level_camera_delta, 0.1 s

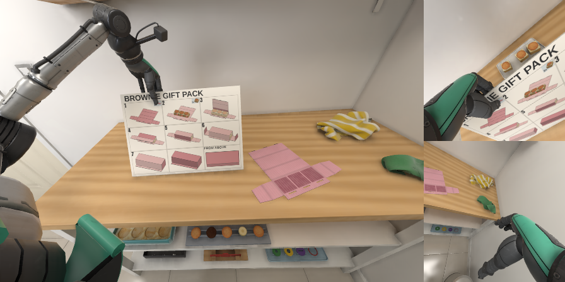R 491 96 -79, 0 100 0, 47 0 89, 96, tips 15 -12 123, 21 106 124, 4 106 125, -13 107 122, -28 104 102. L -208 174 480, -1 98 -21, -3 -21 -98, 0, tips 16 -43 123, 22 -55 125, 4 -55 124, -12 -57 120, -28 -57 110. Base. Head 28 30. Camera 414, -4 60 80, 100 7 0

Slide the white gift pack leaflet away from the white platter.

R500500500 L501498500500500500500t505467481i497520490m500507497r500500500l501504498 B500500500 E499500
